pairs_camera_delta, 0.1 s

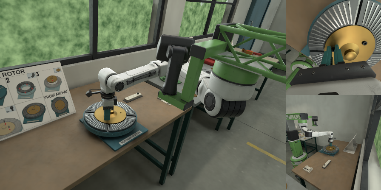R -185 112 1018, -12 86 49, -27 -50 82, 12. Base. Camera 700, 13 -86 -49

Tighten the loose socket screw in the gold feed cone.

position x=+0 y=+0 z=+0 rotation rx=-1.3 ry=+9.1 rz=+5.1 grip=-5 | base forward=+0 left=+0 turn_left=+0.0
